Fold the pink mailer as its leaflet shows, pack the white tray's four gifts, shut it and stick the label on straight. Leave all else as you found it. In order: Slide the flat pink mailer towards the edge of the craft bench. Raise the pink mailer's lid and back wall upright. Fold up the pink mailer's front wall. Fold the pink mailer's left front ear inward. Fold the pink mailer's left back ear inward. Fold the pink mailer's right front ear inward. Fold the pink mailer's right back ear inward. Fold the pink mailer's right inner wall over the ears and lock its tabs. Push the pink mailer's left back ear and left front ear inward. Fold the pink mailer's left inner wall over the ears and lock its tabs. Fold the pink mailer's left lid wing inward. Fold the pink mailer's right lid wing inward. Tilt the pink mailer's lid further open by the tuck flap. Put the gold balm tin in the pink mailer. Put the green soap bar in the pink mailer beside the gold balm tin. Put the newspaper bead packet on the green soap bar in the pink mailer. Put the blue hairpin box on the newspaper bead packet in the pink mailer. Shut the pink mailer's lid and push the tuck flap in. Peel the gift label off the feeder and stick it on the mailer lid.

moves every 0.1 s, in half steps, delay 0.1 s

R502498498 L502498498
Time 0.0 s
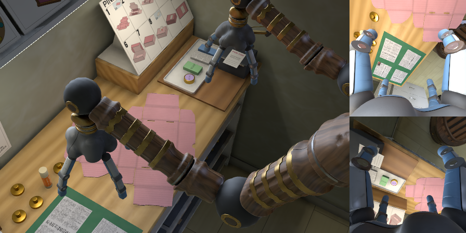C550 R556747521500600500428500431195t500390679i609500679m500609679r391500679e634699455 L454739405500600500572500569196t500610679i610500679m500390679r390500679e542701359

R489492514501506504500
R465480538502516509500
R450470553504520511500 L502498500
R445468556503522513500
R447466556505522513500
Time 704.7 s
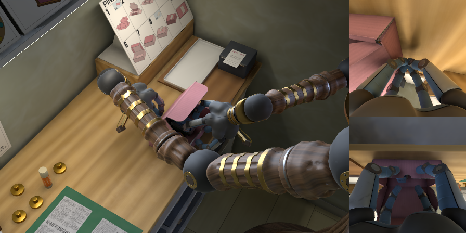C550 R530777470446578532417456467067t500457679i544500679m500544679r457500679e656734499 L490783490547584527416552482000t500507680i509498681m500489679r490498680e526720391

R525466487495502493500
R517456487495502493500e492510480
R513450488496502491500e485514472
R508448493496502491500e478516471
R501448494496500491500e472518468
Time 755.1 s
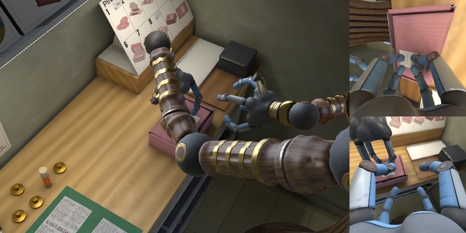C550 R555753480443553563578560520090t500446679i555500679m500555679r446500679e685734486 L517773483536591479409529472029t500524678i525500679m500475679r475500679e520712397

L504510499
Lt500503501
L505508497t500504502r499501501
Lt500505503r498501502
Lt500506503
Lt500507503r497501502
Lt500507503
L503508497t500508504r496501502
hold
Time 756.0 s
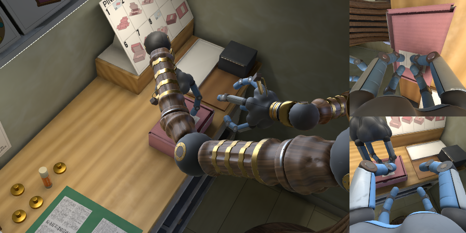C550 R555753480443553563578560520090t500446679i555500679m500555679r446500679e685734486 L517773483535591479409529472027t500522677i525500679m500475679r477500678e519711397

L503506497t500508504r495501502
L505496497t500509504
L507488495t500509504r495501502e491494496
L515484489t500508503e484494486
L520484482r501499500e484498480
R501498496 L517498485t500496499r502499499e489498485
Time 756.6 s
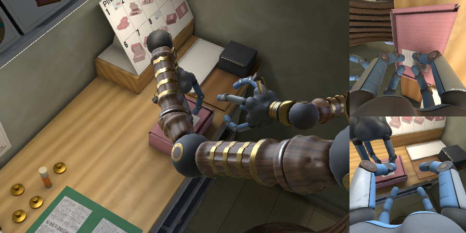C550 R555753480443553563578560520090t500446679i555500679m500555679r446500679e685734486 L519771482535591479408529472037t500531681i525500679m500475679r473501680e518711396

L506512491t500494498e491494496
L501516496t500494498r502500499e492492500
L500512498e492492500
L502508498e492492500
L503508497e492492500
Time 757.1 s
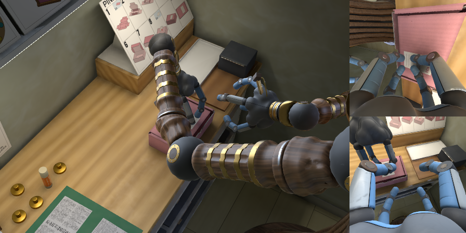C550 R555753480443553563578560520090t500446679i555500679m500555679r446500679e685734486 L520773480536591479409529472028t500523678i525500679m500475679r476500679e515710393

L503508497t500503501
Lr499501501
Lt500505502r498501501
hold
L505496497t500506503
L507486495r497502502e488490498
L514480491t500505502r498501501e480488490
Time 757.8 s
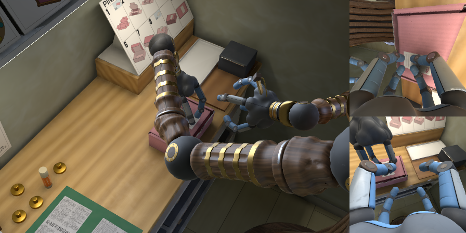C550 R555753480443553563578560520090t500446679i555500679m500555679r446500679e685734485 L520773480535591479409529472029t500523678i525500679m500475679r476500679e514709393

L520482484t500501500r500500499e481490484
L517498487t500498499r501499499e486492489
L506512493t500497499e490492498
L501516496e497496503
L500512498
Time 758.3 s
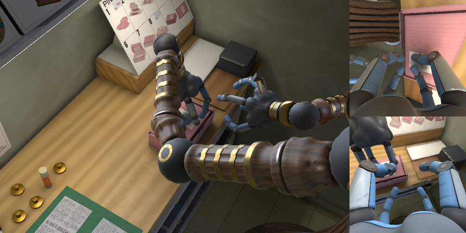C550 R555753480443553563578560520090t500446679i555500679m500555679r446500679e685734486 L524772478535591479409529472031t500526679i525500679m500475679r475500679e509707390

L502510498
L503508497
hold
Lt500503502r499501501
Lt500504502
Lt500505502
L505496497e496494499
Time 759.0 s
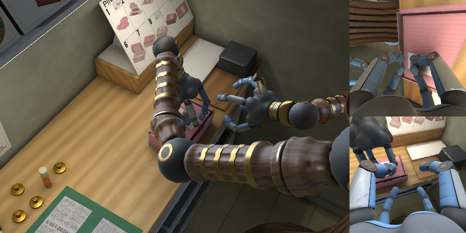C550 R555753480443553563578560520090t500446679i555500679m500555679r446500679e685734486 L523773478535591479409529472027t500522678i525500679m500475679r476499678e509707390

L507488495t500506503r498502501e488488498
L512482490r499501500e481486492
L517482485t500499500r499500500e480484488
L513496488r500499500e485486493
L505514495e492490500
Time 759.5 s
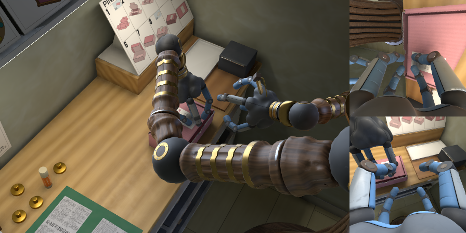C550 R555753480443553563578560520090t500446679i555500679m500555679r446500679e685734486 L526771477535591479408529472033t500527680i525500679m500475679r475501679e506705388

L502516498t500499499e499496504
L500512498
L500510498
L502510498
hold
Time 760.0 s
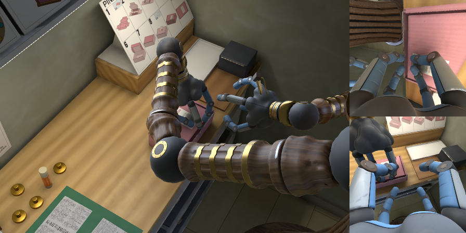C550 R555753480443553563578560520090t500446679i555500679m500555679r446500679e685734486 L526774477536591479409529472028t500523677i525500679m500475679r476499678e505703388

L503508497t500503502r498502501
Lt500504503
Lt500505503
Lt500506503
Lt500507504r497503502
hold
Lt500508504r496503502
L503506497
L503498497t500509504
L500486498t500509504r495503502
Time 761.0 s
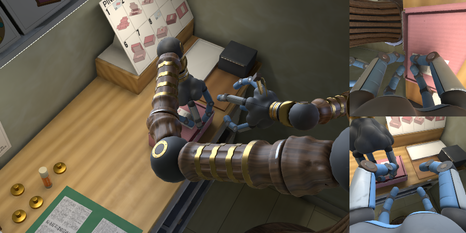C550 R555753480443553563578560520090t500446679i555500679m500555679r446500679e685734486 L526773477535591479408529472028t500523678i525500679m500475679r476500679e505703388

L491472502t500508503
L481460504t500505501i502500500m500498500r498499500
L478458506502500500500t500504498i508500500m500492500r495498499
L476460505504500501500t500507498i513500500m500487500r490498499e476464505
L472462504506500501500t500511498i517500500m500483500r485499499e466456497
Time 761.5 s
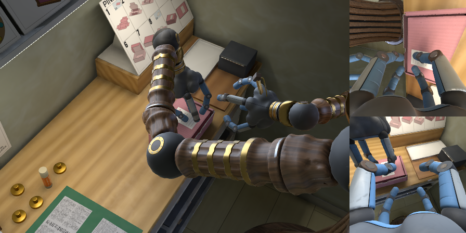C550 R555753480443553563578560520090t500446679i555500679m500555679r446500679e685734486 L523765478535591480408529472043t500533680i529500679m500471679r470501679e503700388

L469466502510500502500t500515499i518500500m500482500r482499500e470470487
L467468501514500503500t500517499i519500500m500481500r481500500
L465466499513500505500t500517500i519500500m500481500r481500500
L470466496513500507500t500517500i519500500m500481500r482500500
L475466493515498507500t500517500i518500500m500482500r482500500
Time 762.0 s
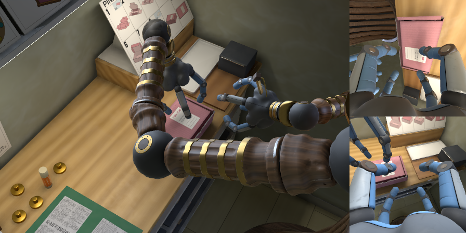C550 R555753480443553563578560520090t500446679i555500679m500555679r446500679e685734486 L513756480532594489407529475095t500557679i556500679m500443679r444500679e496694384

L476464489514498509500t500517500i518500500m500482500r482500500
L476466487512498511500t500517500i518500500m500482500r481500500
L486478491509500506500t500513500i515500500m500486500r485500500
Lt500508500i509500500
L502500498500500500500
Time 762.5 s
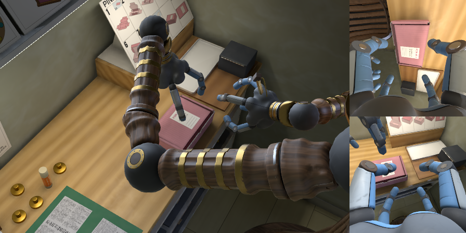C550 R555753480443553563578560520090t500446679i555500679m500555679r446500679e685734486 L507748478525597500406525478146t500583679i583500679m500418679r417500679e492693375

hold
Lm500499500
hold
L499496494
R504490501500502500500 L496486479
R505482503498504500500t500497500i503500500m500503500r497500500 L491474463
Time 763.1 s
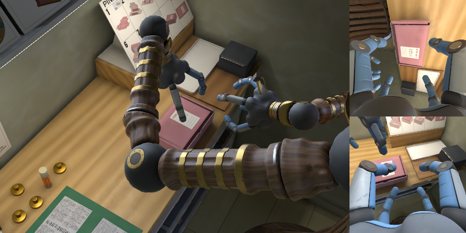C550 R555753480443553563578560520090t500446679i555500679m500555679r446500679e685734486 L508748478525597500406524477150t500585679i584500679m500416679r415500679e492693375

R507478506498506500500t500491500i509500500m500508500r491500500 L489468455e483488464
R507478508498506498500t500486500i514500500m500513500r486500500 L489468457t500503500i503500500m500497500r497500500e475474464
R505478507498506498500t500484500i517500500m500517500r483500500 L488466459t500509500i509500500m500491500r492500500e469460465
R505478507498506498500t500483500i518500500m500518500r482500500 L488466459t500513500i514500500m500486500r487500500e469456463
R505478505498506498500t500483500i518500500m500518500r482500500 L489468457t500514500i516500500m500483500r483500500e479468465
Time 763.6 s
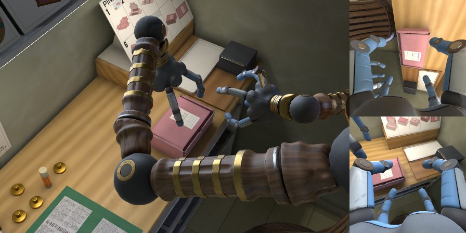C550 R556748482447555565579559515116t500431679i568500679m500567679r433500679e684735483 L505741467525597500406524477157t500588679i588500679m500412679r412500679e486688365

R507476506498506500500t500487500i514500500m500514500r486500500 L491470457t500514500i517500499m500483499r483500499e487482467
R507476506498506500500 L490470459e483474466
R505478507498506498500t500497500 L490472461t500506500m500495500e478460467
R503486505 L493482476t500505499i501500500e484470480
Lt500502499
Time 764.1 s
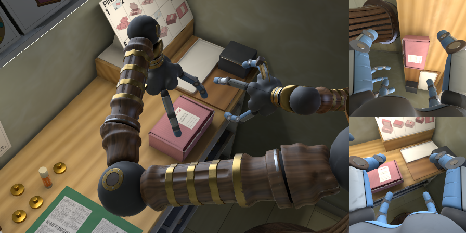C550 R557742485451557566581558510153t500413679i587500679m500587679r414500679e681737480 L501732456525597500406524477196t500608679i610500678m500390678r391500678e480680353

hold
L502498500t500499500
L502498498
hold
hold
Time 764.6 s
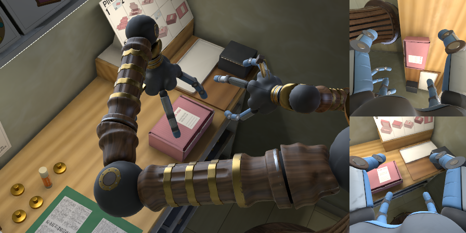C550 R558742485452557566581558509154t500413679i587500679m500587679r413500679e681738480 L501732456525597500406524477196t500610678i610500678m500390679r391500678e480678353

hold
hold
hold
hold
hold
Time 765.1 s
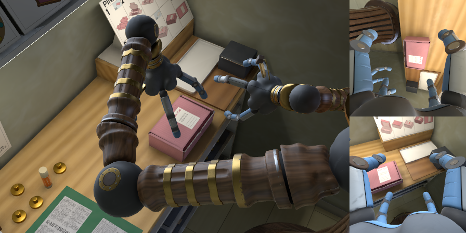C550 R558742485452557566581558510154t500413679i587500679m500587679r413500679e681738480 L501732456525597500406525477196t500609678i610500678m500390679r391500678e480678353

hold
hold
hold
hold
hold
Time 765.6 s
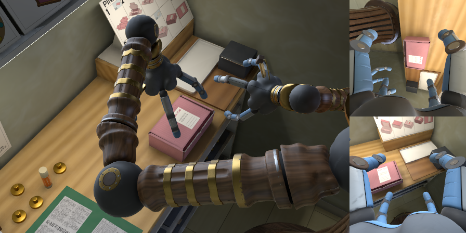C550 R558742485452557566581558510154t500413679i587500679m500587679r413500679e681738480 L501732456525597500406525477196t500609678i610500678m500390679r391500678e480678353

done
